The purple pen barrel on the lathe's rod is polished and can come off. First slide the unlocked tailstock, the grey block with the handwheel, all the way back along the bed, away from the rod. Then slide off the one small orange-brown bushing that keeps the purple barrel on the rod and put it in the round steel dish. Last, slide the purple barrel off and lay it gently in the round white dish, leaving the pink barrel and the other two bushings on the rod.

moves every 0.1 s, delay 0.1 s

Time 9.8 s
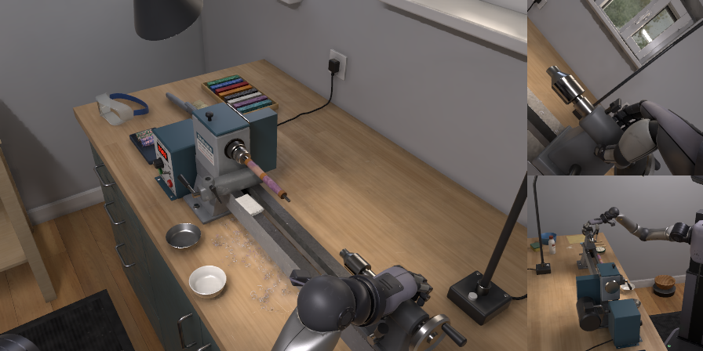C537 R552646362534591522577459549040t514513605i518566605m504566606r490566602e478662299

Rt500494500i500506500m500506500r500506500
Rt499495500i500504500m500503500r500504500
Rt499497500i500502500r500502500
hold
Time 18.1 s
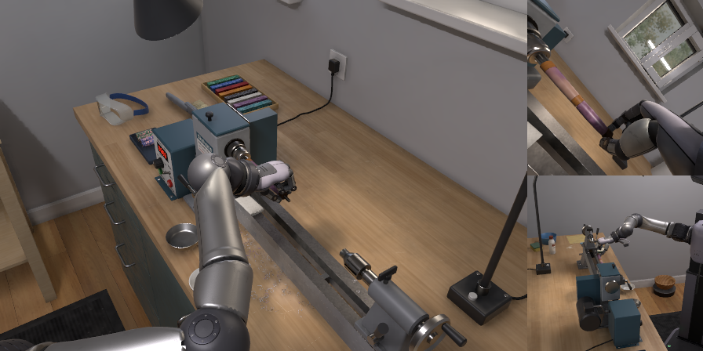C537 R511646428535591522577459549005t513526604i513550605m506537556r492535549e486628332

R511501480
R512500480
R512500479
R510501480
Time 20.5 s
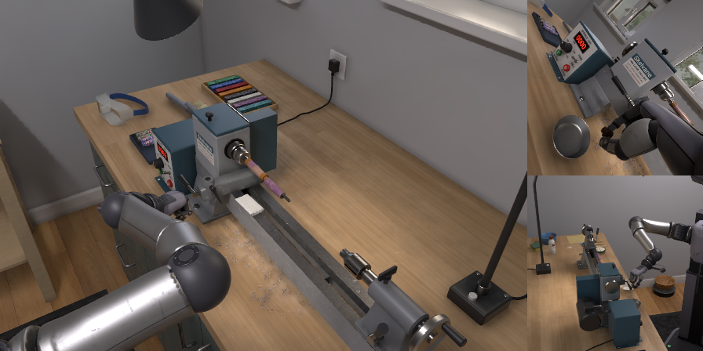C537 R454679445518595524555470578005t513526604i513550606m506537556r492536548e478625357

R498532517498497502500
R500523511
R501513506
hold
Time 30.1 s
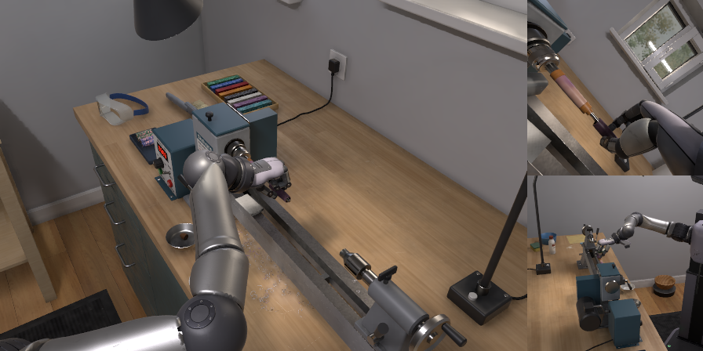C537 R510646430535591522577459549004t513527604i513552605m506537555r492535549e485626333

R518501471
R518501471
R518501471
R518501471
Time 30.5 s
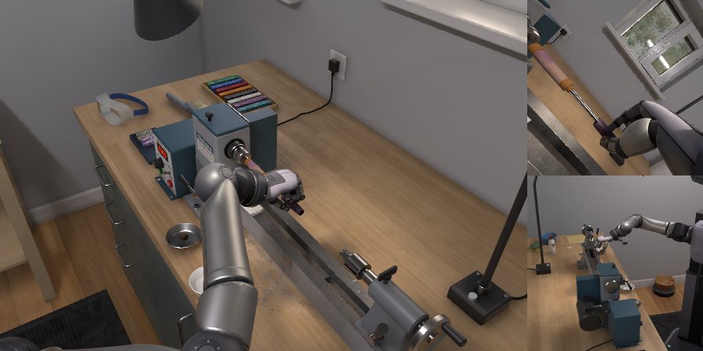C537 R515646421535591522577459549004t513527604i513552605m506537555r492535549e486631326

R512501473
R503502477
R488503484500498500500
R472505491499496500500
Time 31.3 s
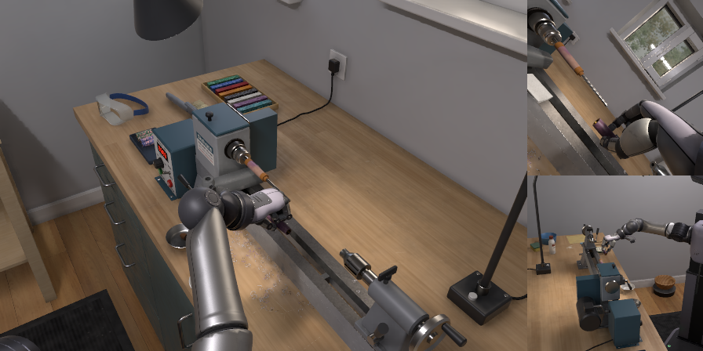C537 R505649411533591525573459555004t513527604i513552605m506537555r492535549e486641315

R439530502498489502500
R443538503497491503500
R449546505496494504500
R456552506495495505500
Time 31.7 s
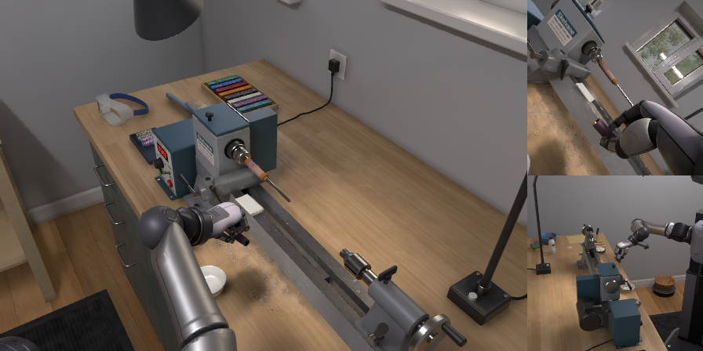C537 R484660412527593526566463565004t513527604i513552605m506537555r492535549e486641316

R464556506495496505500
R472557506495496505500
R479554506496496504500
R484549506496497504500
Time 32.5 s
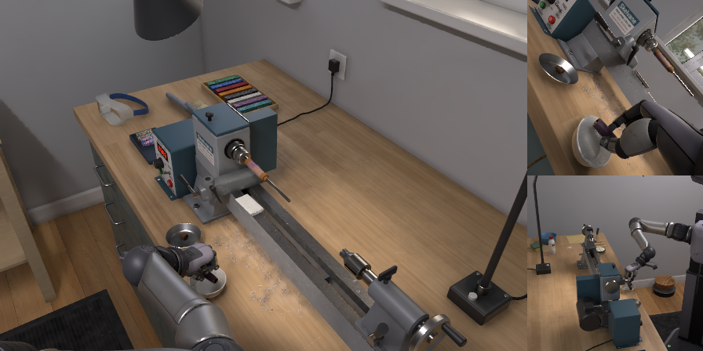C537 R471689415518597519564474572004t513527604i513552605m506537555r492535549e487636326

R499504501
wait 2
R500502500
R500504501
R501506501
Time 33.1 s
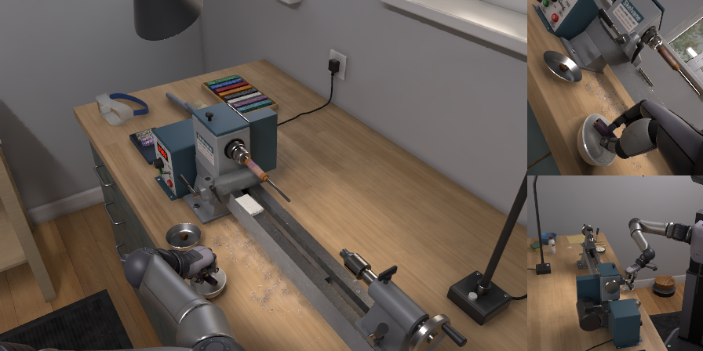C537 R471691415517597519564475572004t513527604i513552605m506537555r492535549e487637327

R500508502
R500508502
R500509502
R501508501
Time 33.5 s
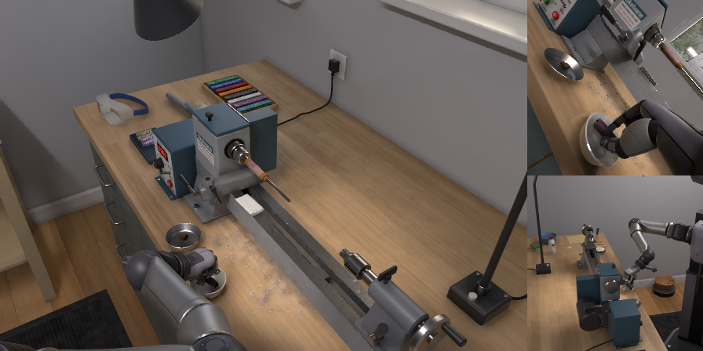C537 R471693416517597519564475572004t513527604i513552605m506537555r492535549e487637328

R501508501
R501508502
R501508502
R501508502
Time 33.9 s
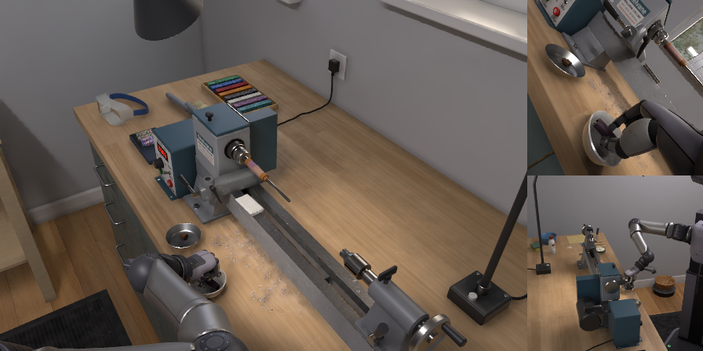C537 R472695416517597519564475572004t513527604i513552605m506537555r492535549e487637329

R500508501
R500508501
R500508501
R500509501
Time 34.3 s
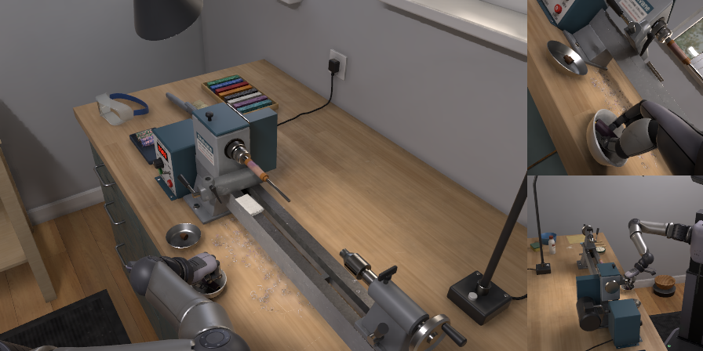C537 R472697417517597519564474572004t513527604i513552605m506537555r492535549e487637330

R500501500
hold
hold
hold
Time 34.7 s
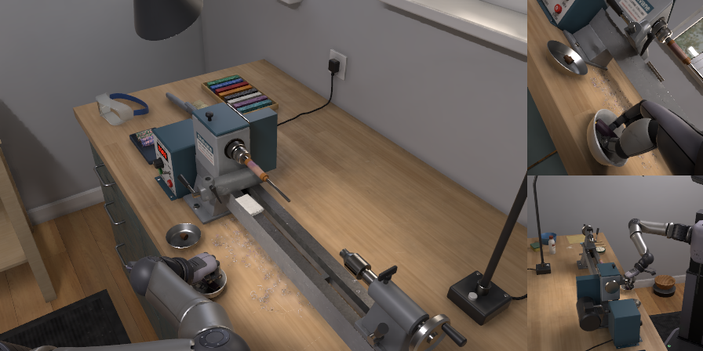C537 R472697417517597519564475572004t513528604i513552605m506537555r492535549e487637330

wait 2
Rt500503499i500496499
Rt500501500i500499500
Rt500499500i500501500
Rt500497500i500503500
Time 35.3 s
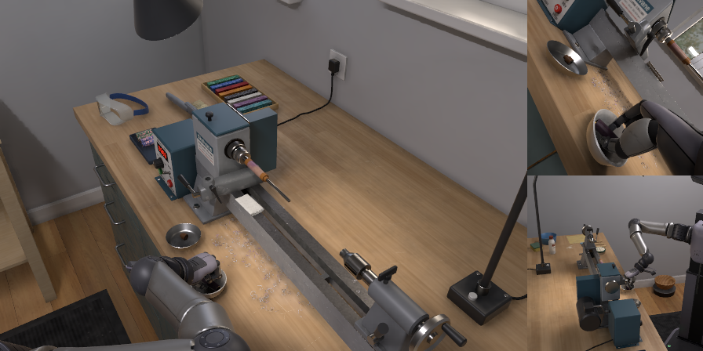C537 R472697417517597519564475572005t513527605i513553606m506537555r492535549e487637330

hold
hold
hold
Rt500498500
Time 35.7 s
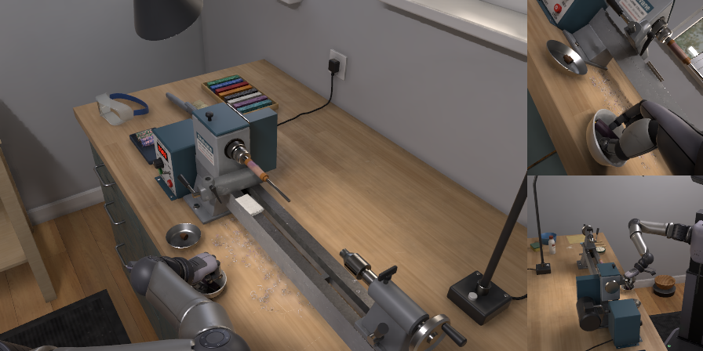C537 R472697417517597519564475572008t513525604i513555606m506537555r492535549e487637330

R499500501t500495500i500502500
R500499501
R499495501t500494501i500502500m500500502r500500502
R498489499m500499503r500499504
R496480497i500502500m500498503r500499504
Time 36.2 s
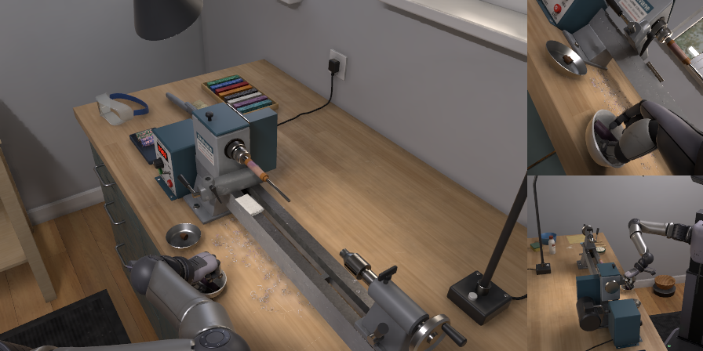C537 R472697417517597519564475572013t513521604i513557606m506537556r492535550e487637330

R493470494501500499500m500499503r500499504
R490458493503500497500t500495500i500506500
R488449492506500495500i500507500m500501504
R486444492507500493500
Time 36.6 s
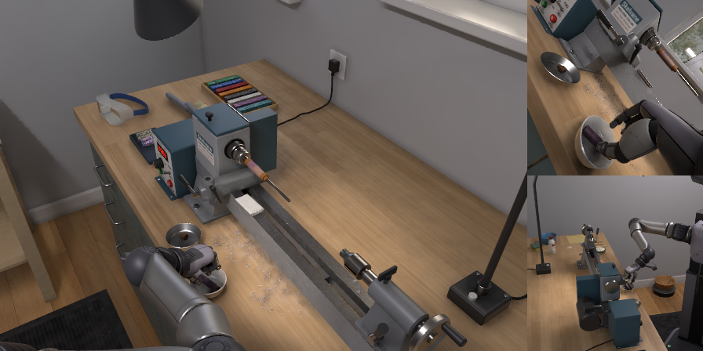C537 R470688416518596520564473572017t513518605i513560606m506535559r492533555e487637327

R487447493508500493500t500493500i500507500
R489455494507500494500t500495500i500504500
R492468496505500495500t500494500i500505500
R495480497503500497500
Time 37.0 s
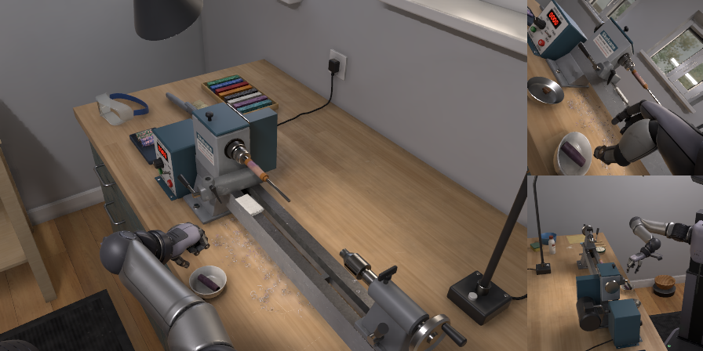C537 R467670413525593528562463569028t512511605i513568606m506536562r492533555e487636324

hold
hold
hold
hold
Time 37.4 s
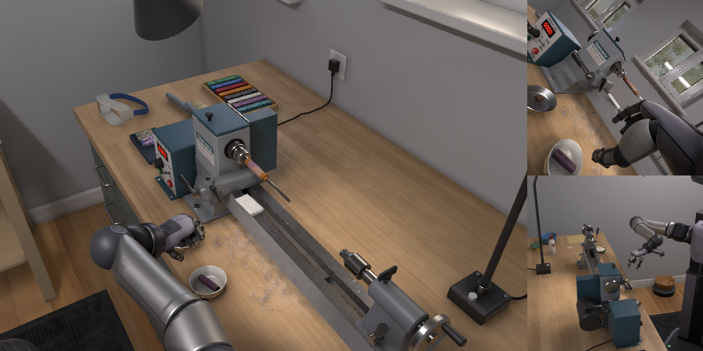C537 R466665413527591530561459568033t512508605i513570606m506536563r492533555e487635323

hold
hold
hold
hold
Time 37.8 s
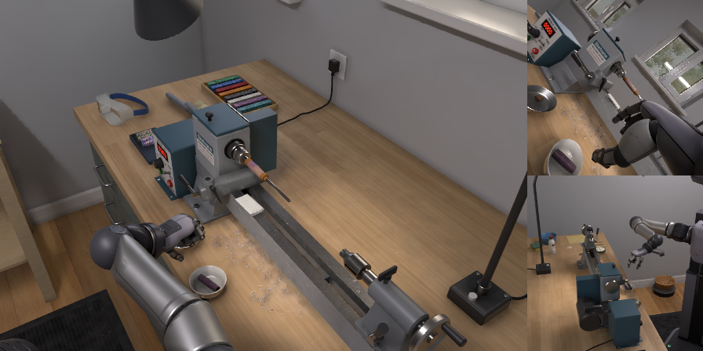C537 R466665413527591530561459568033t512508605i513571606m506536563r492533555e487635323

hold
hold
hold
hold
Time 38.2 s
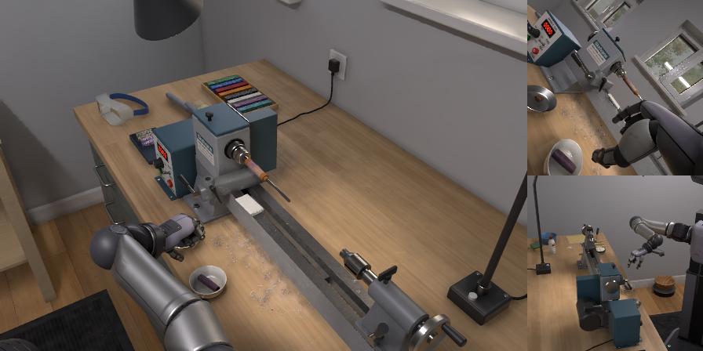C537 R466665413527591530561459568033t512508605i513571606m506536563r492533555e487635323

done
